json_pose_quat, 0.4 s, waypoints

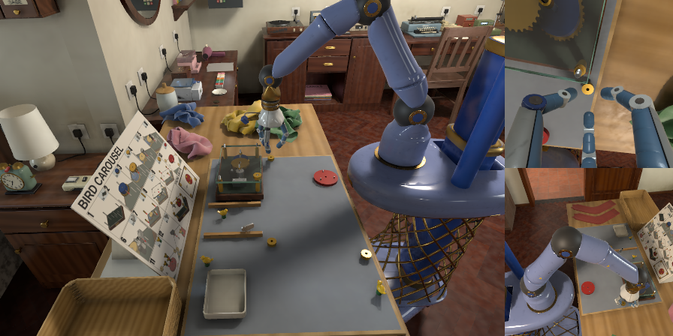R 489 -86 72, -1 0 -100, -34 -94 0, 42, tips 0 -29 146, 25 14 146, -25 14 146. Base. Camera 556 849 648, 0 -81 -58, -100 2 -3
{"arm": {"position": [0.489, -0.086, 0.072], "rotation": [0.002, 0.985, -0.172, -0.003], "gripper": 0.042, "thumb": [0.000, -0.029, 0.146], "index": [0.025, 0.014, 0.146], "middle": [-0.025, 0.014, 0.146]}, "base": [0.000, 0.000, 0.000]}

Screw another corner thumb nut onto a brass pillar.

{"arm": {"position": [0.487, -0.084, 0.026], "rotation": [0.001, 0.985, -0.174, -0.001], "gripper": 0.041, "thumb": [0.000, -0.028, 0.146]}}
